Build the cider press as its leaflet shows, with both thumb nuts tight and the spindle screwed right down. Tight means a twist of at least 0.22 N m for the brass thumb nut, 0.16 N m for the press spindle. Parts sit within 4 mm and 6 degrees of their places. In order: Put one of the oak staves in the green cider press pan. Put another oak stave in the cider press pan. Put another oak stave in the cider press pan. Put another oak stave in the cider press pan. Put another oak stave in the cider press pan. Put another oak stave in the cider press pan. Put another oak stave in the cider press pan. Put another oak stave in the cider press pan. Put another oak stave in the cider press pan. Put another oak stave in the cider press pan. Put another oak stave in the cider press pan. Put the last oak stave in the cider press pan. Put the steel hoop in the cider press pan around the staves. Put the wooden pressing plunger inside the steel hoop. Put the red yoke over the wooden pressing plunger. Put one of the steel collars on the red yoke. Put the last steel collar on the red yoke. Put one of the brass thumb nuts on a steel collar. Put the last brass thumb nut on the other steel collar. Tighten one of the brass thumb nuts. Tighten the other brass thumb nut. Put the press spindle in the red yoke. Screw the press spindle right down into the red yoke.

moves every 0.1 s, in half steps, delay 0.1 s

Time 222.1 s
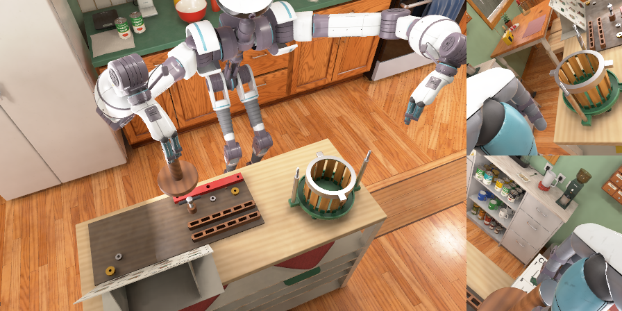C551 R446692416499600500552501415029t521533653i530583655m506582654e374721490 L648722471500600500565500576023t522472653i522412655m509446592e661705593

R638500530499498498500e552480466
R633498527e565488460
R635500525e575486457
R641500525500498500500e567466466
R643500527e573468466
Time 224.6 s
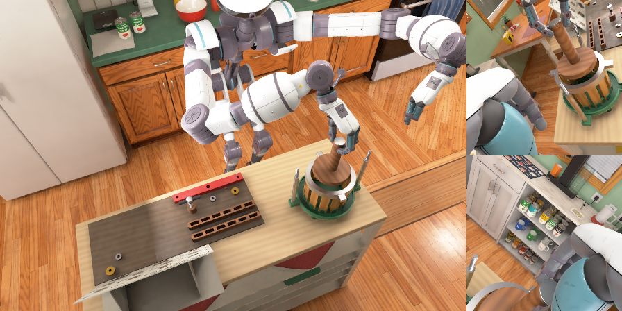C551 R578720441500600500556500417029t522533653i530583655m506582654e459718466 L648722471500600500565500576023t522472653i522412655m509446592e661704593

R498508501 L500500500
R498522501498498499500
R500534500
R500542500
R501562498
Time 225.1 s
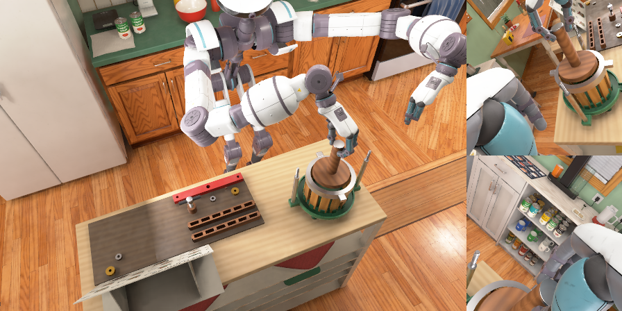C551 R578725441500600499557499418029t522533653i530583655m506582654e458721465 L648722471500600500565500576023t522472653i522412655m509446592e661704593

R501586498e485548500
R499604498e475556501
R496604501e476558503
R496586501e480548504
R498562501
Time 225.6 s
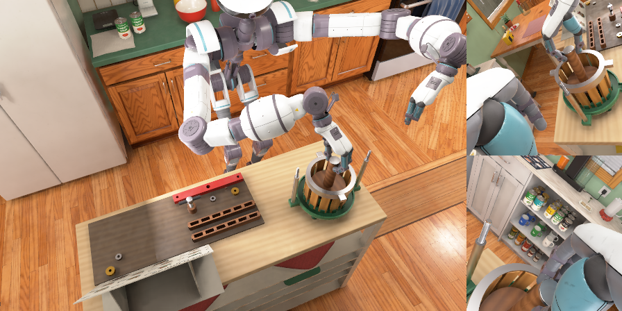C551 R578748441500600499557499418029t522533653i530583655m506582654e454733466 L648722471500600500565500576023t522472653i522412655m509446592e661705593

R500540500
R501530502
R501526502
R501526502
R500516500
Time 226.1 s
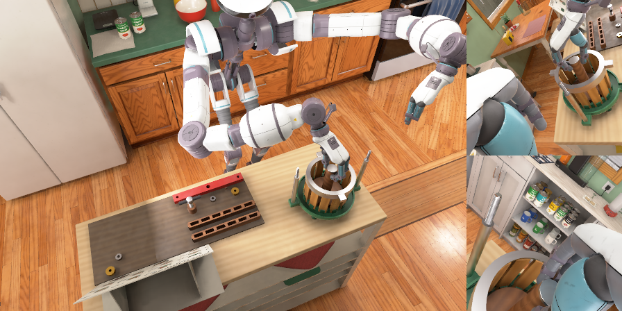C551 R578759441500600499557499418029t522533653i530583655m506582654e452740466 L648722471500600500565500576023t522472653i522412655m509446592e661705593

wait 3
R500502500t501511498i499492498m500497499
Rt501500500i500499500m500499500
Rt500499500i500501500m500501500
hold
Rt500499500i500501500m500501500
Ri500501500m500501500
Rt500496500i500505500m500506500
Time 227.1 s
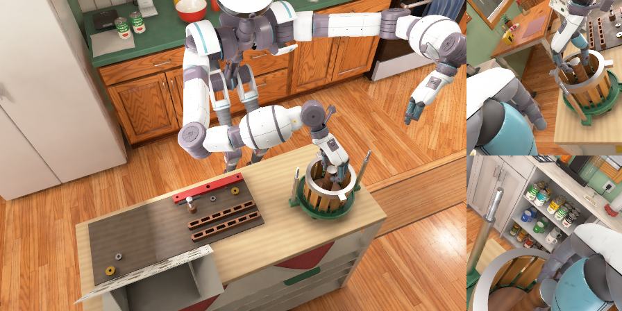C551 R578760441500600499557499418033t522530653i531585655m506583654e452741467 L648722471500600500565500576023t522472653i522412655m509446592e661705593

Rt500493500i500508500m500510500
Ri499506500m500508500
Rt500497500i499502500m500503500
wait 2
R500496500t500497500i500503500m500503500
R501492502t500494500i500506500m500506500
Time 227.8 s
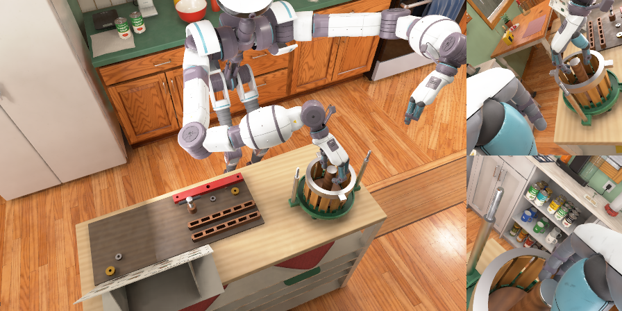C551 R578760441500600499557499418047t522524653i530591655m506592654e452741467 L648722471500600500565500576023t522472653i522412655m509446592e661705593

R501472502t499500500i500501500m500501500
R501446502t500502500m500498500
R489430505500502500500i500497500e500456494
R473434514500504500500
R446458528500506500500
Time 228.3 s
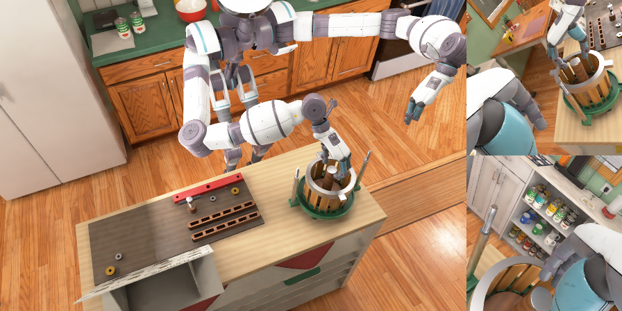C551 R577751441500600499556499417049t522524653i530593655m506593654e453736466 L648722471500600500565500576023t522472653i522412655m509446592e661705593

R419488545502506499500
R396514556502506501500
R383524562502506501500e397522510
R377528563502506501500e388518516
R372530561502506501500e380518523
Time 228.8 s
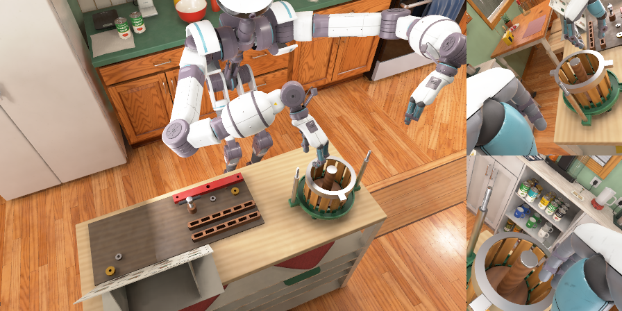C551 R557748452501600499552498415048t522524653i530592655m506592654e435737467 L648722471500600500565500576023t522472653i522412655m509446592e661705593

R367528552503506503500e376516530
R359528539503506503500e364512540
R357526525502506501500e357506553
R358526515502506501500e354502564
R359528502502508501500e356494576
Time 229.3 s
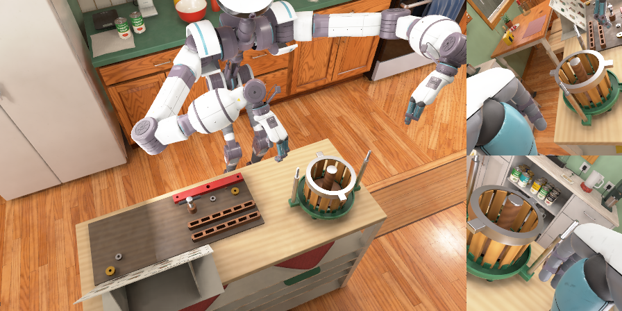C551 R524755464501600499548499412048t522524653i530592655m506592654e402741476 L648722471500600500565500576023t522472653i522412655m509446592e661705593

R360528491502508501500e353484589
R359530481502506501500e351476602
R357526475502506501500e357464615
R360538472502506501500e369460622
R372550469500508500500e389454620
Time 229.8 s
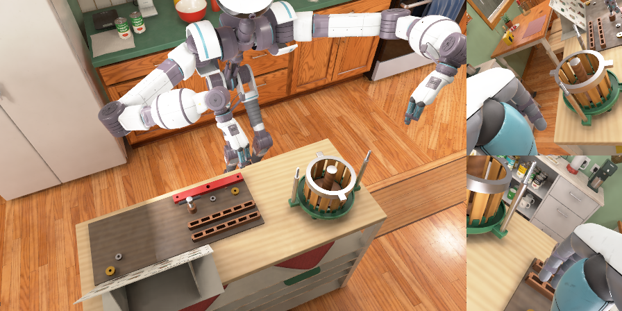C551 R488762462500600500542500409048t522524653i530592655m506592654e365737499 L648722471500600500565500576023t522472653i522412655m509446592e661705593

R395580475501508502500
R422602481500508500500
R451612489500506500500
R474600497500504500500
R492568500
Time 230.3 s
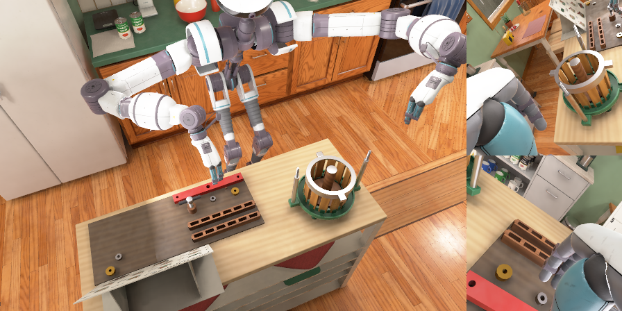C551 R464782457500600500537500407048t522524653i530592655m506592654e345729523 L648722471500600500565500576023t522472653i522412655m509446592e661705593

R499532502500502500500
hold
R500498500
hold
hold
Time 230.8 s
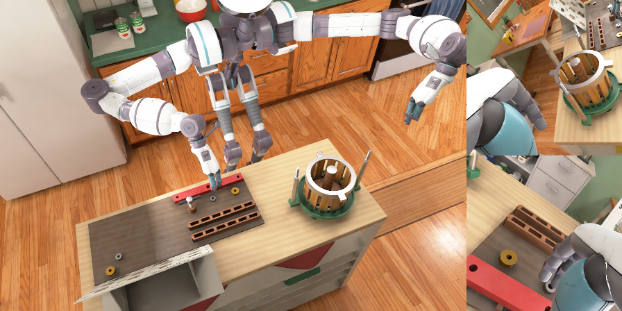C551 R463791457500600500536501407048t522524653i530592655m506592654e345730524 L648722471500600500565500576023t522472653i522412655m509446592e661705593

hold
R502522499
R502544501
R502556501
R501546498
R501528498
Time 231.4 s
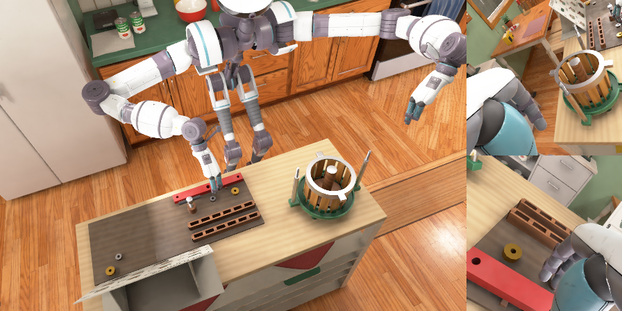C551 R463798457500600501536501407048t522524653i530592655m506592654e345732523 L648722471500600500565500576023t522472653i522412655m509446592e661705593

R500512500
R491502498
R482500495
R477500492
R479500492
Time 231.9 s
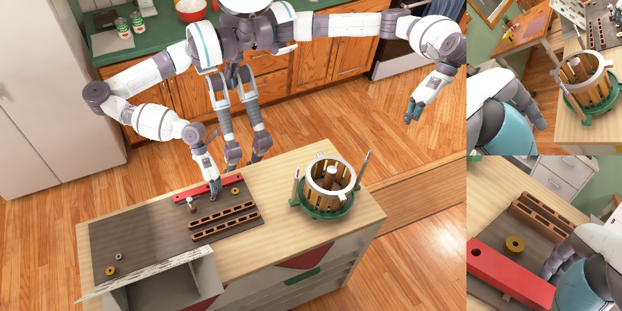C551 R462802456500600500536501407048t522524653i530592655m506592654e345732524 L648722471500600500565500576023t522472653i522412655m509446592e661705593

R481500491
R481500491
R481500493
R484498494
R488498495
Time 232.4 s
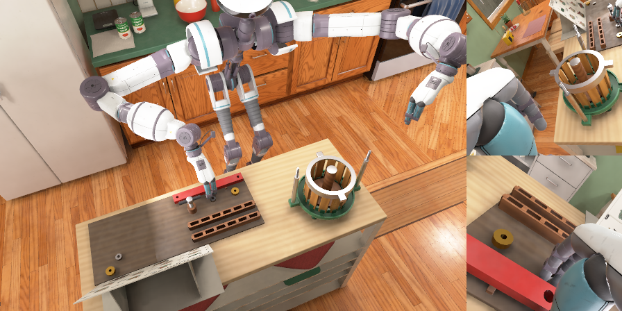C551 R457802454500600501536501407048t522524653i530592655m506592654e343729527 L648722471500600500565500576023t522472653i522412655m509446592e661705593

R497500497t500501500i500498500m500498500
R507500502m500499500
R516498506t500506499i500495499m500498499
Rt500502500i500497500m500497500
Rt500504500i500495500m500495500
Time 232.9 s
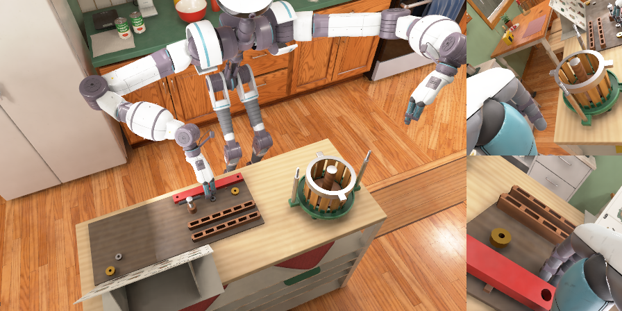C551 R457801454500600501536501407045t522525653i530590655m506591654e343729527 L648722471500600500565500576023t522472653i522412655m509446592e661705593

R500500500t500503500i500496500
Ri500495500m500495500
Rt499503500i500495500m500495500
Rt499503500i501500500m500495500
Rt500499501i500501500m500501500
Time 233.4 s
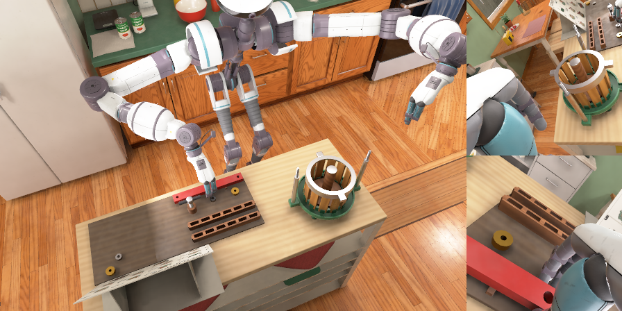C551 R457801454500600500536500407034t521530653i530584655m506584655e343729527 L648722471500600500565500576023t522472653i522412655m509446592e661705593

Rt501508498i500493498m500498499
Rt502518496i499486497m501494498
Rt502525493i500481495m501491497
hold
Rt502524493i500482495m500490497
Ri499482495
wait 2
R498468501
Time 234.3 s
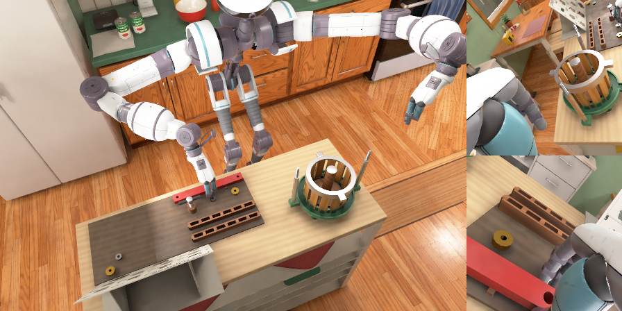C551 R457801454500600500536500407030t522532653i530582655m506583654e343729527 L648722471500600500565500576023t522472653i522412655m509446592e661705593

R500432500
R512388497498502501500
R527362498
R546356495500504500500e531508449
R564364490e550520423
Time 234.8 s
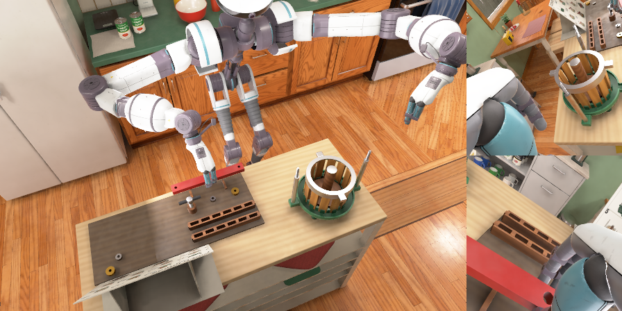C551 R460779454500600500535500406030t522532653i530582655m506583655e343727526 L648722471500600500565500576023t522472653i522412655m509446592e661705593

R583378486500504500500e574530397
R598388486e600536379
R613402486501502502500e618530371
R623418487501502502500e637520372
R633436490e645510382
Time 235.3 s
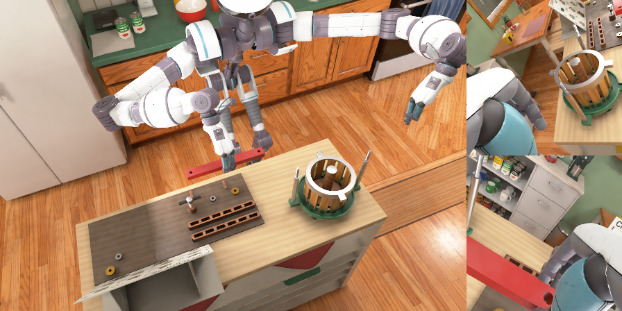C551 R483753451500600501532500405030t522532653i530582655m506583655e362734501 L648722471500600500565500576023t522472653i522412655m509446592e661705593

R638452493498504501500e646504394
R637460491e648498408
R636458487e650490422
R634456488500502500500e648480436
R632454488e641466448
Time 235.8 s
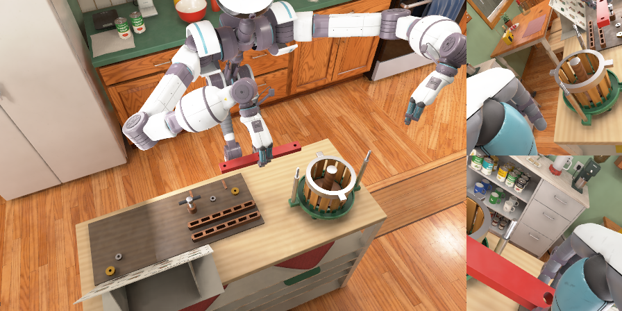C551 R516741447500600500530500405030t522532653i530582655m506583655e399735476 L648722471500600500565500576023t522472653i522412655m509446592e661705593

R631454491498502501500e625440459
R632452488498504499500e616412470
R633454490e615412479
R635458490498502499500e625436486
R635462490498502499500e629456493
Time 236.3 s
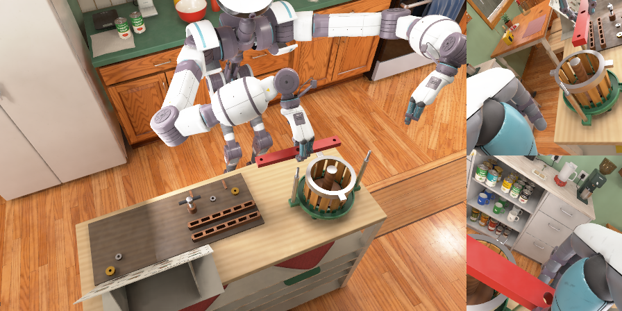C551 R549731444499600501527501404030t522532653i530582655m506583655e431719466 L648722471500600500565500576023t522472653i522412655m509446592e661704593

R631466484e625462501
R613478486498502499500
R586498489
R548526494
R518544497499502496500
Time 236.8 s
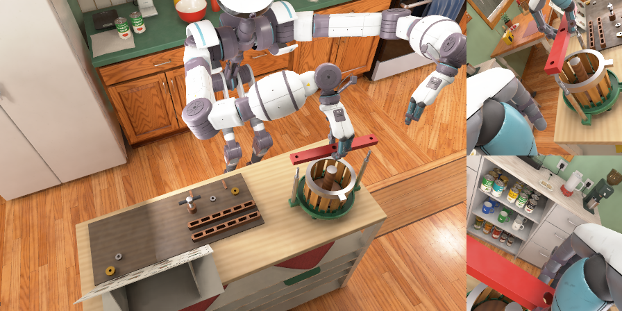C551 R578727441499600501526501403030t522532653i530582655m506583655e460711466 L648722471500600500565500576023t522472653i522412655m509446592e661705593

R498538499
R496514499
hold
hold
hold
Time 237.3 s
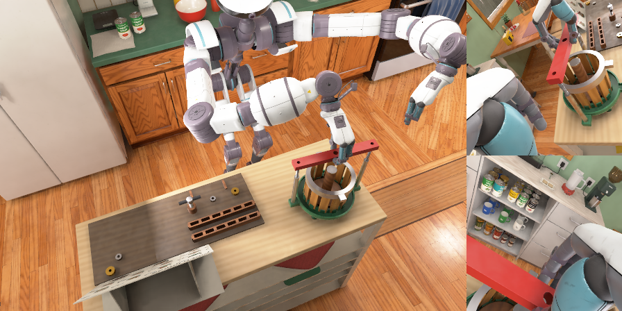C551 R578733441500600500525500403030t522532653i530582655m506583655e461716466 L648722471500600500565500576023t522472653i522412655m509446592e661704593

hold
R499500498499500504500
R501504496
R503504497499500504500
R502504499501500502500
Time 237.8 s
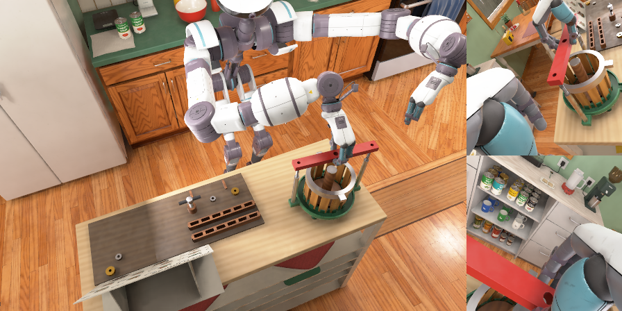C551 R578734440498600500525500403030t522532653i530582655m506583655e462715466 L648722471500600500565500576023t522472653i522412655m509446592e661704593

hold
R499498502
hold
R501496502
hold
hold
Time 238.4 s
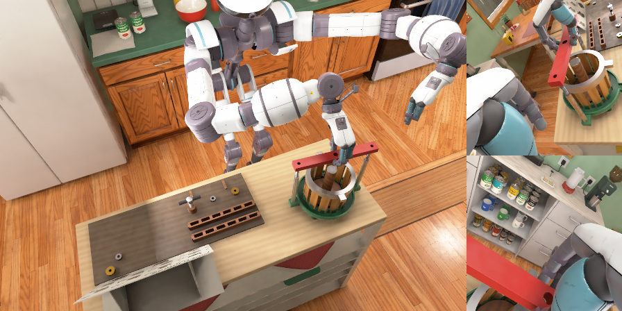C551 R579735440498600500525501403030t522532653i530582655m506583655e463716466 L648722471500600500565500576023t522472653i522412655m509446592e661705593

R500500500
R500502500
R499504498e500496500
R499502498e494496500
R498502501
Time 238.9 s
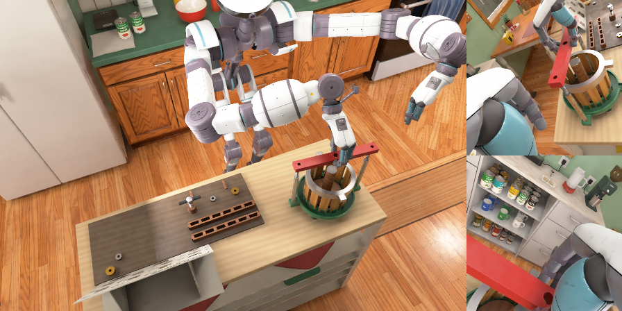C551 R579736440498600500525501403030t522532653i530582655m506583655e463716466 L648722471500600500565500576023t522472653i522412655m509446592e661705593

R498504501
R498506501
R500504500
hold
R501498502
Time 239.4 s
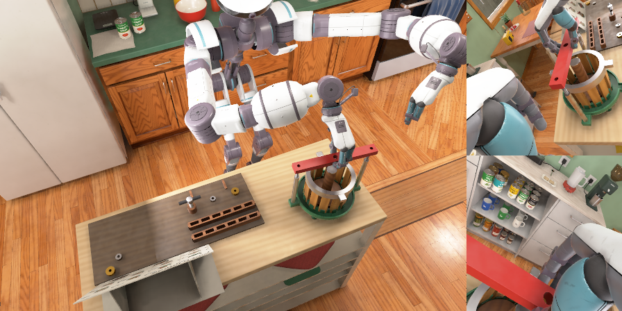C551 R579738440498600500525501403030t522532653i530582655m506583655e462717466 L648722471500600500565500576023t522472653i522412655m509446592e661704593

hold
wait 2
R499502502498500501500
R499510502
R501520502
R500522500
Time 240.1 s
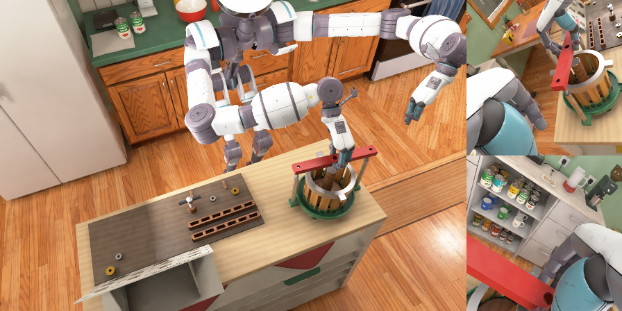C551 R579740440497600500525500403030t522532653i530582655m506583655e462718466 L648722471500600500565500576023t522472653i522412655m509446592e661704593

R500524500
R500524500
R500522500
R498518501
R498514501
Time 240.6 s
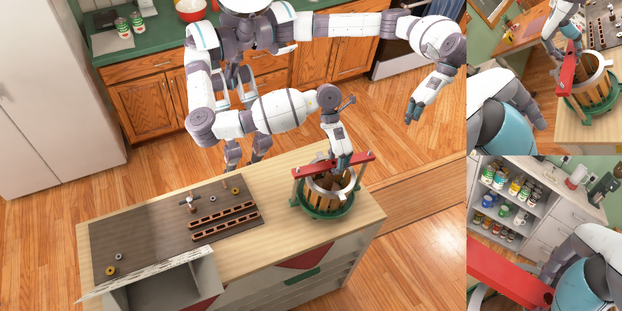C551 R579747440497600500525500403030t522532653i530582655m506583655e461722466 L648722471500600500565500576023t522472653i522412655m509446592e661704593

R498512501e496502499
Re496498499
hold
hold
hold
hold
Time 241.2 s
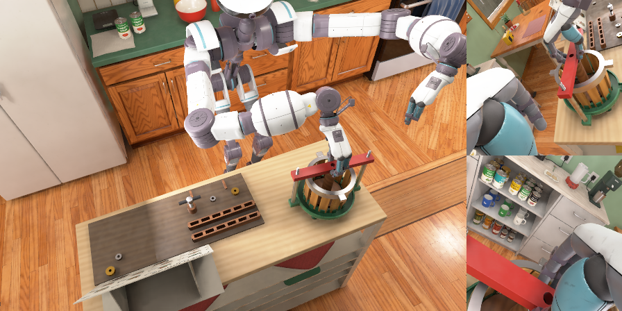C551 R579750440497600500525500403030t522532653i530582655m506583655e460723466 L648722471500600500565500576023t522472653i522412655m509446592e661705593

R501500502t501513497i500491497m500496498
Rt501500500i500499500m500499500
Rt500499500i500501500m500501500
hold
Rt500500499i500501500m500501500
Rt500499500i500501500m500501500
Rt500496500i500505500m500505500
Rt500494500i500508499m500507499
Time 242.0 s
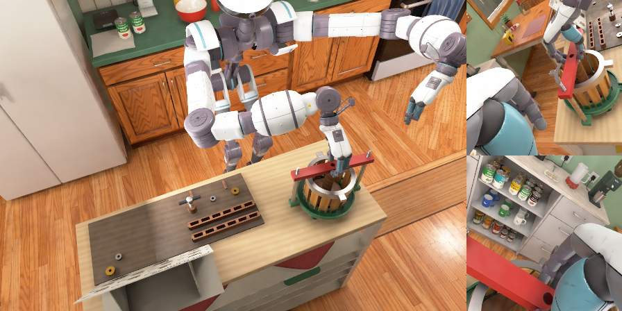C551 R579750440497600499525500403035t522529653i530585655m506585655e460723466 L648722471500600500565500576023t522472653i522412655m509446592e661705593

Rt500496500i500505499m500505499
Rt500499500i500502500m500502500
R500498500t500499500i500501500m500502500
R502494499t500496500i500505500m500505500
R500474500t500495500m500505500
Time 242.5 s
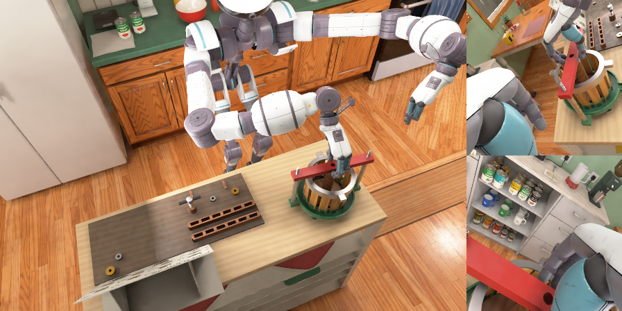C551 R579750440497600500525500403046t521525653i530591655m506591654e460723466 L648722471500600500565500576023t522472653i522412655m509446592e661705593

R500448500i500504500
R488432501499496498500e494462500
R470434503499492498500
R439452499500490500500
R414476498502490499500
